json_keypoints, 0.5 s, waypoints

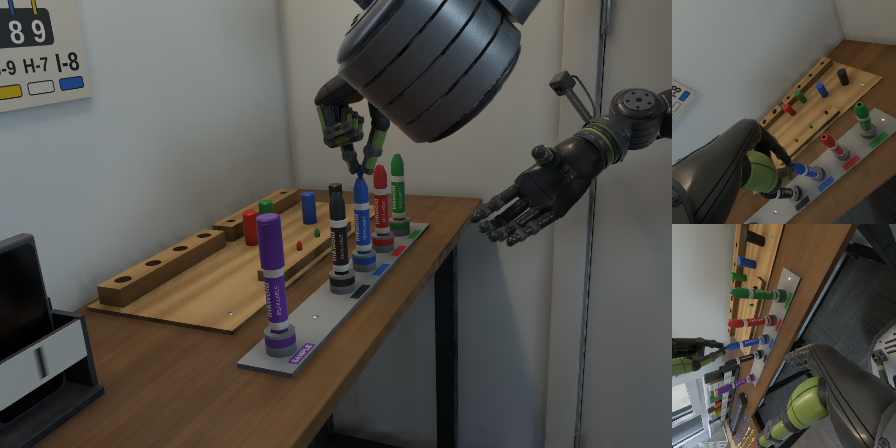R 232 114 840, -6 100 8, 61 10 -79, 96, tips 15 -12 123, 21 106 124, 4 106 125, -13 107 122, -28 104 102. L 358 242 883, -4 3 -100, -97 -24 3, 0, tips 16 -39 125, 16 -57 126, 7 -44 68, -10 -41 60, -21 -40 54. Camera -161 775 1045, 70 -65 -30, -70 -71 -6
{"right": {"points": [239.5, -5.9, 831.2, 197.1, 108.0, 886.1, 267.7, 119.2, 794.7], "thumb": [15.0, -12.0, 123.1], "index": [21.1, 105.7, 124.2], "middle": [4.0, 106.2, 125.3], "ring": [-12.5, 106.7, 121.6], "little": [-28.1, 104.4, 102.2]}, "left": {"points": [362.9, 237.6, 1003.1, 348.7, 239.2, 883.5, 368.1, 244.0, 882.9], "thumb": [15.5, -38.6, 124.6], "index": [16.2, -56.5, 125.9], "middle": [6.6, -44.0, 67.6], "ring": [-10.0, -41.1, 60.3], "little": [-21.2, -40.5, 54.0]}}

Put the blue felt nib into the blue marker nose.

{"right": {"points": [239.4, -6.0, 831.3, 197.0, 107.9, 886.1, 267.7, 119.1, 794.8], "thumb": [14.9, -11.9, 123.1]}, "left": {"points": [362.5, 238.3, 998.9, 348.3, 239.9, 879.4, 367.7, 244.6, 878.8], "thumb": [16.3, -45.0, 122.6], "index": [17.0, -49.6, 124.0], "middle": [6.6, -43.7, 67.2], "ring": [-10.1, -41.3, 59.9], "little": [-20.9, -40.7, 53.7]}}
